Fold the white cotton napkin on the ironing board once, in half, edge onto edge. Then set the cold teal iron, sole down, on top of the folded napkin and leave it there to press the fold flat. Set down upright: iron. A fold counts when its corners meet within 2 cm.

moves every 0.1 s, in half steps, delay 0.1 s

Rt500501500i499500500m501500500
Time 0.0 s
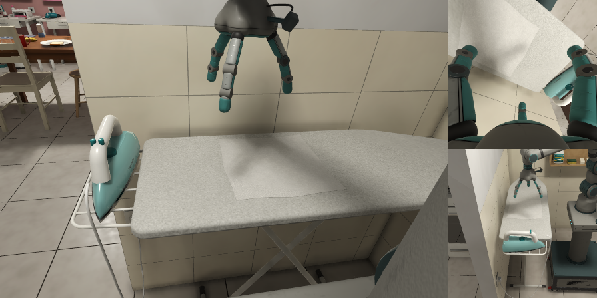C531 R511545390500600500401500483185t500394679i591553679m409553679e549462291

R514514490498508500500t500512500i490494500m510494500
R536534477494518497500
R552552466492526497500t500510499i491495499m509495499
R561562459490532496500t500507499i491495499m509495499
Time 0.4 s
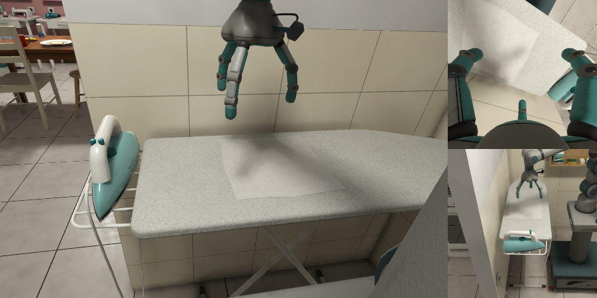C531 R518551386501600496400501495167t500407679i581547679m419547679e551462288

R565564458489534494500t500506500i490494500m510494500
R566568456489534494500t500506500i490494500m510494500
R563570457491530494500t500506500i489494500m511494500
R561574461493528495500t500507500i490494500m510494500
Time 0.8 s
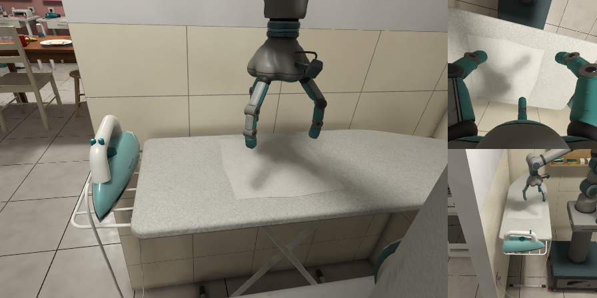C531 R532567376502599488402505520142t500415679i568540679m432540679e553462285

R554578464493524495500t500508500i490494500m510494500
R548580467494516497500t500509500i490494500m511494500
R539576474496510497500t500509500i490494500m510494500
R529568480498506498500t500509500i490494500m510494500
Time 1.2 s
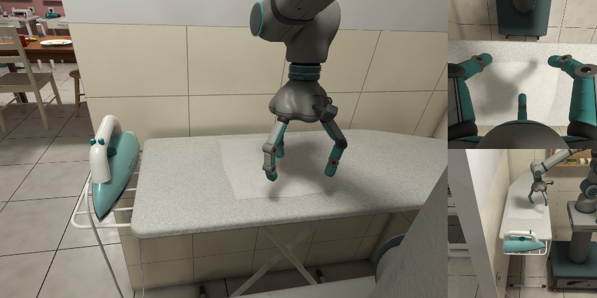C531 R543584369502599483406508533116t500426679i556532679m444532679e553463287

R518546487t500509500i490494500m510494500
R507518495t500509500i490494500m510494500
Rt500512500i490495500m509495500
Rt500512500i496498500m504498500
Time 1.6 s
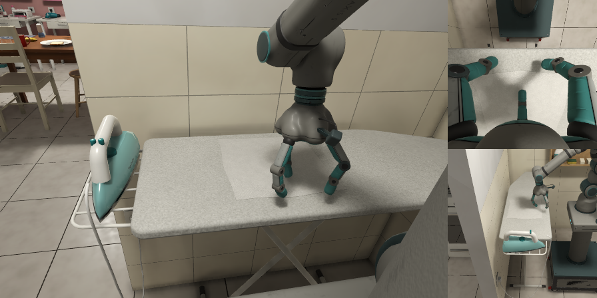C531 R545590367503599483406508534090t500438679i544525679m456525679e552464289

Rt500512500i496498500m504498500
Ri499499500m501500500
Rt500509498i485491496m515491496
Rt500522493i470482487m530482487
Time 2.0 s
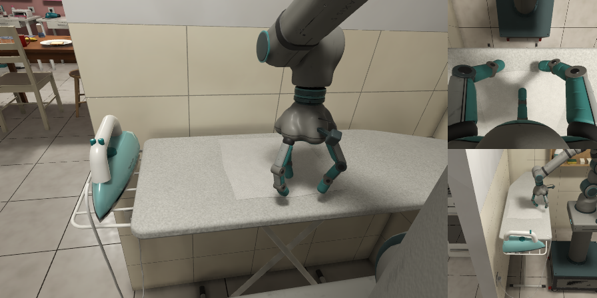C531 R545590367503599483406509534073t500451678i539522678m461523678e552464289

R500502500t500504499i497498499m503498499
R502506502t500496502i512507504m488507504
R501508504t500490504i519511507
R501508504
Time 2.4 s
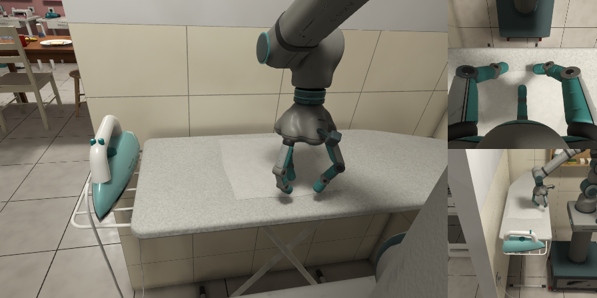C531 R545591368503599483406509534068t500454678i537521678m463521678e552464290

R501508504
R501508504
R501508504
R502510502
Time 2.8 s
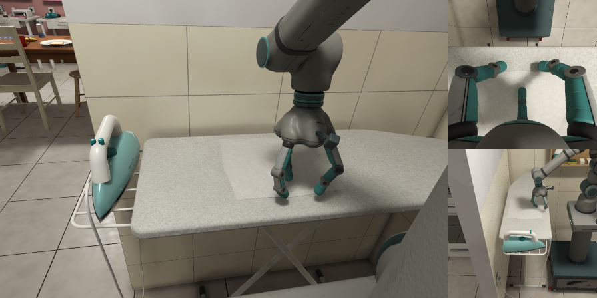C531 R545593369503599483406509534073t500453679i540523679m460523679e551464292

R500510502
R500510502
R500510500
R500510500
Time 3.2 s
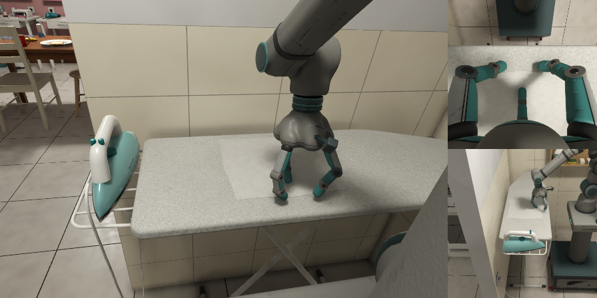C531 R545595369503599483406509534073t500453679i540523679m460523679e551464293

R500508500
R500512498
R501514496m498502501
R500498498m497502502
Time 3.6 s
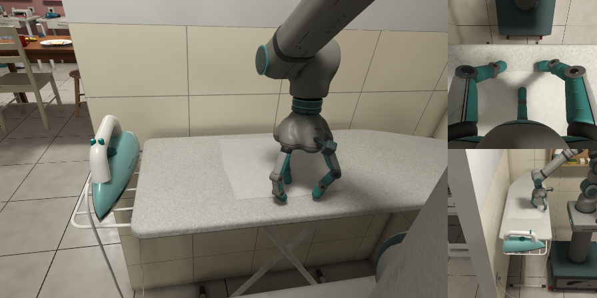C531 R545596370503599485406508534071t500453679i540523679m463521677e551464293

R501496496m495503503
hold
Rm498501501
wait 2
R501506496
R502508490498500500500
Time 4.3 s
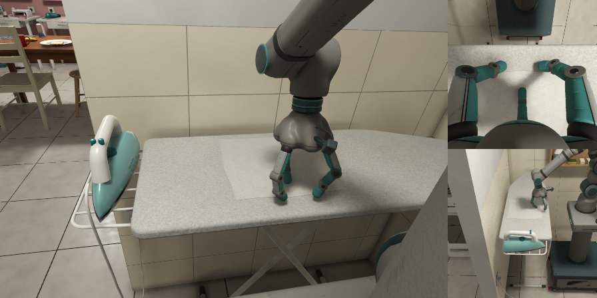C531 R545596369503599484406508534073t500453679i540523679m460523679e551464293

R502508474m498502501
R503510456
R503510444
R502510436m502499501
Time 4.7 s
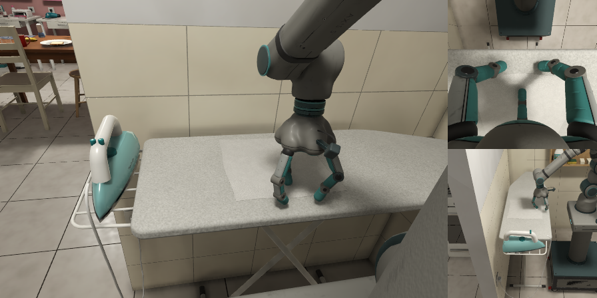C531 R546596364503599486406507534077t500453679i540523679m456525679e553464286

R502510434m504499500
R502510438m505498500
R502506452
R503500468m506498500
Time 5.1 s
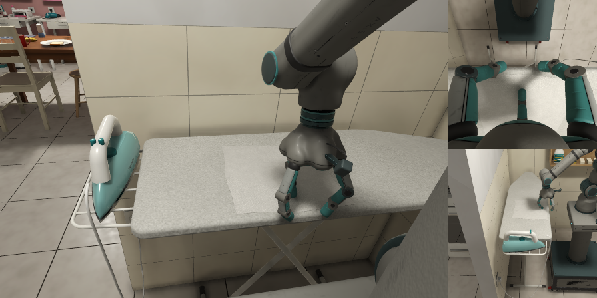C531 R546596352503599486406507534076t500453679i540523679m457525679e557464275

R508494485496500499500
R519492495502500500500
R543498499512500504500m499500500
R561504499519500505500
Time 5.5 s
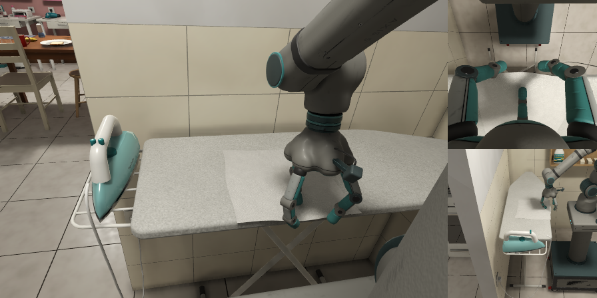C531 R549595350502599487406507534073t500453679i540523679m462523679e558464270

R565504500524500504500e503518432
R557504501520500501500e498526437
R535502499512500500500
hold
